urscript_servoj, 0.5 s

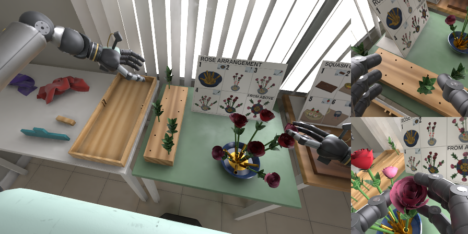R joints -13 54 14 95 -50 32 147, 527 -355 217, 60 77 -23, 66 -63 -40, 43, tips 0 -29 145, 23 15 147, 0 32 146, -23 14 147. L joints 59 62 -45 92 -66 21 143, 618 247 333, 31 -74 -59, -92 -40 1, 74, tips 0 47 145, 23 -45 147, 0 -45 147, -23 -45 146. Torso joints 781. Base. Camera 127 13 739, 59 11 -80, 18 -98 0
servoj([-0.2318, 0.9424, 0.2368, 1.6577, -0.8798, 0.5547, 2.5716]) # right
rq_move(168) # right
set_thumb([0.000, -0.029, 0.145]) # right
set_index([0.023, 0.015, 0.147]) # right
set_middle([0.000, 0.032, 0.146]) # right
set_ring([-0.023, 0.014, 0.147]) # right
servoj([1.0236, 1.0754, -0.7922, 1.5994, -1.1451, 0.3752, 2.4935]) # left
rq_move(105) # left
set_thumb([0.000, 0.047, 0.145]) # left
set_index([0.023, -0.045, 0.147]) # left
set_middle([0.000, -0.045, 0.147]) # left
set_ring([-0.023, -0.045, 0.146]) # left
set_torso([0.781])
set_base([0.000, 0.000, 0.0000])

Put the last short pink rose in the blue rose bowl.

servoj([-0.2410, 0.9252, 0.2231, 1.6603, -0.8697, 0.5454, 2.5532]) # right
rq_move(198) # right
set_thumb([0.000, -0.020, 0.143]) # right
set_index([0.023, 0.011, 0.146]) # right
set_middle([0.000, 0.026, 0.146]) # right
set_ring([-0.023, 0.010, 0.145]) # right
rq_move(106) # left
set_base([0.000, 0.000, 0.0002])
